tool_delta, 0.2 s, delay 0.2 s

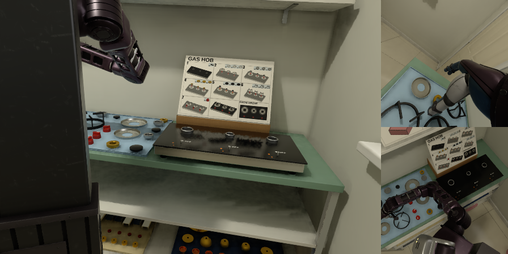R -568 207 992, -13 99 4, -95 -14 28, 81, tips 13 -11 103, 20 89 104, 5 90 105, -9 34 56, -18 33 50. Base. Camera 417, 2 33 94, 100 -6 0

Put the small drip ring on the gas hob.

R500499500500500500500t500500500i500500500r500500500l501500500 B511506530
